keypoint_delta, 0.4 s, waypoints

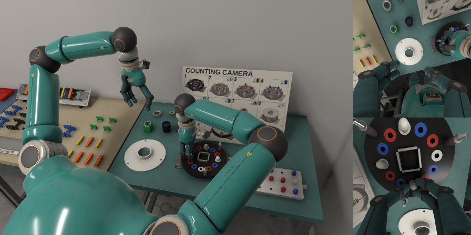R -19 740 653, 0 100 0, -35 0 -94, 6, tips 0 -13 145, 12 14 147, -12 7 146. L -179 528 702, 0 100 0, 82 0 -57, 52, tips 0 35 146, 12 -34 147, -12 -34 147. Base. Camera 789, -6 65 76, 100 9 0

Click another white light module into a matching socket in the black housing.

R538466485501500513500501486t500495500i500503500m500511501 L500500500504500497497500502t500500500i500500500m500500500 B500500500
